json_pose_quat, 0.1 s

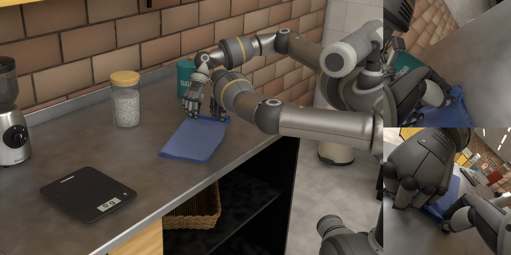R 674 -368 412, 4 7 -100, 44 89 8, 3, tips 13 30 106, 18 46 107, 3 46 106, -11 39 102, -23 40 92. L 578 -344 411, 0 0 -100, 12 99 0, 1, tips 11 -27 105, 17 -40 105, 3 -42 105, -10 -39 102, -24 -41 92. Camera 794 1092 1093, -6 -89 -45, -100 7 1
{"right": {"position": [0.674, -0.368, 0.412], "rotation": [0.010, 0.226, 0.973, 0.036], "gripper": 0.003, "thumb": [0.013, 0.030, 0.106], "index": [0.018, 0.046, 0.107], "middle": [0.003, 0.046, 0.106], "ring": [-0.011, 0.039, 0.102], "little": [-0.023, 0.040, 0.092]}, "left": {"position": [0.578, -0.344, 0.411], "rotation": [0.002, 0.061, 0.998, 0.000], "gripper": 0.001, "thumb": [0.011, -0.027, 0.105], "index": [0.017, -0.040, 0.105], "middle": [0.003, -0.042, 0.105], "ring": [-0.010, -0.039, 0.102], "little": [-0.024, -0.041, 0.092]}}

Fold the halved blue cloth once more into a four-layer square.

{"right": {"position": [0.675, -0.371, 0.419], "rotation": [0.004, 0.227, 0.974, 0.025], "gripper": 0.000, "thumb": [0.013, 0.041, 0.102], "index": [0.017, 0.038, 0.105], "middle": [0.004, 0.041, 0.104], "little": [-0.023, 0.039, 0.092]}, "left": {"position": [0.578, -0.344, 0.420], "rotation": [0.001, 0.061, 0.998, 0.000], "gripper": 0.000, "thumb": [0.017, -0.063, 0.086], "index": [0.015, -0.021, 0.095], "middle": [0.004, -0.033, 0.099], "ring": [-0.010, -0.038, 0.102], "little": [-0.023, -0.041, 0.092]}}
